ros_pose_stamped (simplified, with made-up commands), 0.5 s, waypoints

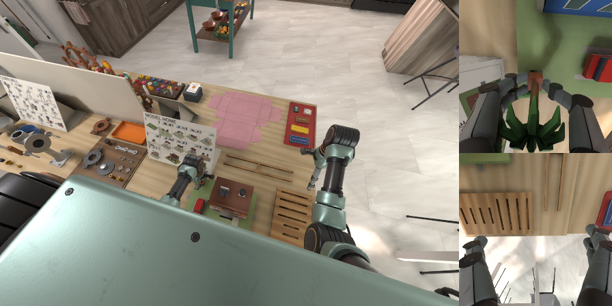R 506 -223 243, -1 0 -100, 100 4 -1, 126, tips 0 -86 139, 12 84 140, -12 85 140. L 377 261 38, 2 1 -100, -100 -2 -2, 18, tips 0 17 144, 12 -18 146, -12 -18 146. Base. Camera 118 20 888, 49 15 -86, 30 -96 0
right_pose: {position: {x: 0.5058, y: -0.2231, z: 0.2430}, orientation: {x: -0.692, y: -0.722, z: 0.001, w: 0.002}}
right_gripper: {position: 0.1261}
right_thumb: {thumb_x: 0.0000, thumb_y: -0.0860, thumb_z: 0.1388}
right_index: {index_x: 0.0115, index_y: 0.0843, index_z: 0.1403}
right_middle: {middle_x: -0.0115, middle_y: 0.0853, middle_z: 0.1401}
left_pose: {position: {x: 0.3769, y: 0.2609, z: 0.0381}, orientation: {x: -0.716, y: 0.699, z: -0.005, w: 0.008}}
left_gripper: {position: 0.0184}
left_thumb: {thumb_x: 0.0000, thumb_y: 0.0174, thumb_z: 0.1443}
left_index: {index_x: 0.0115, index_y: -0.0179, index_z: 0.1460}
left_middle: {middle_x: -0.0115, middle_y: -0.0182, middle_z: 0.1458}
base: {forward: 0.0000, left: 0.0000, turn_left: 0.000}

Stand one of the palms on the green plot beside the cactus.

right_pose: {position: {x: 0.5058, y: -0.2230, z: 0.2430}, orientation: {x: -0.692, y: -0.722, z: 0.001, w: 0.002}}
right_thumb: {thumb_x: 0.0000, thumb_y: -0.0865, thumb_z: 0.1385}
right_index: {index_x: 0.0115, index_y: 0.0844, index_z: 0.1402}
right_middle: {middle_x: -0.0115, middle_y: 0.0843, middle_z: 0.1401}
left_pose: {position: {x: 0.3757, y: 0.2615, z: 0.0319}, orientation: {x: -0.716, y: 0.699, z: -0.005, w: 0.008}}
left_gripper: {position: 0.0035}
left_thumb: {thumb_x: 0.0000, thumb_y: 0.0004, thumb_z: 0.1372}
left_index: {index_x: 0.0115, index_y: -0.0036, index_z: 0.1402}
left_middle: {middle_x: -0.0115, middle_y: -0.0042, middle_z: 0.1408}
base: {forward: 0.0000, left: 0.0001, turn_left: 0.000}
